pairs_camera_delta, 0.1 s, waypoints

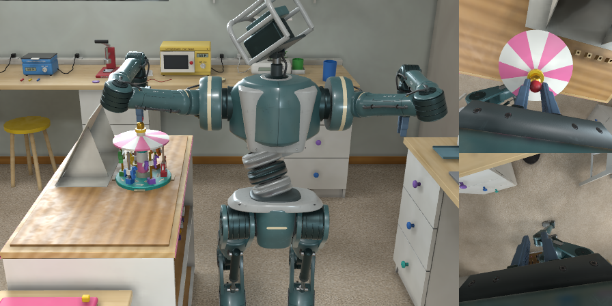R 611 -77 1935, -1 93 38, 1 38 -93, 24. L -326 -129 1989, 0 93 38, -1 -38 93, 22. Base. Camera 887, 0 -93 -38

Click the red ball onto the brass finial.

R: position x=+0 y=+0 z=+0 rotation rx=-0.2 ry=-0.2 rz=-0.4 | L: position x=+0 y=+7 z=+3 rotation rx=-0.2 ry=-0.2 rz=+0.6 grip=-10 | base forward=+0 left=+0 turn_left=+0.0
